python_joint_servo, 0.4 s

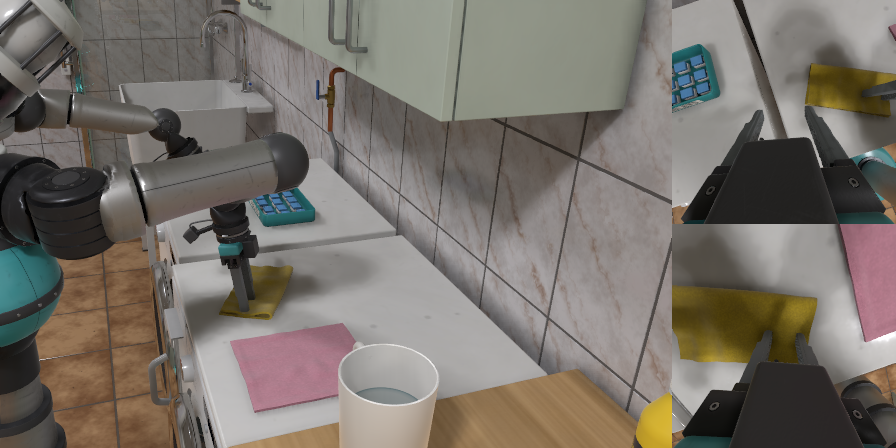R joints 99 38 -124 103 84 -67 139, 410 -182 868, 5 -16 -99, -96 -28 -1, 34. L joints 96 18 -109 66 112 -45 -18, 572 -35 974, 28 -47 -84, -86 -52 0, 60. Torso joints 260. Camera -545 -799 1542, 83 37 -41, 42 -91 3
right.servo_j([1.730, 0.663, -2.172, 1.790, 1.460, -1.173, 2.430])
right.gripper.move(0.034)
left.servo_j([1.669, 0.307, -1.902, 1.149, 1.960, -0.777, -0.318])
left.gripper.move(0.060)
torso.move(0.260)

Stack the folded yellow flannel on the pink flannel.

right.servo_j([1.716, 0.645, -2.165, 1.751, 1.475, -1.170, 2.407])
right.gripper.move(0.015)
left.servo_j([1.667, 0.305, -1.901, 1.143, 1.962, -0.779, -0.322])
